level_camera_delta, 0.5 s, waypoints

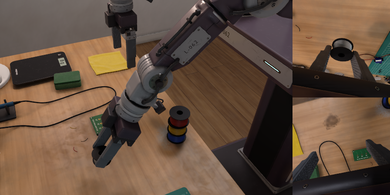R -65 463 752, 0 100 0, 40 0 -91, 110. L -112 570 454, -50 86 -13, 25 0 -97, 47. Camera 662, 0 65 76, 100 -1 0

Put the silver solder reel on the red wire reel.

R500500500500500500500 L654448604500518500490
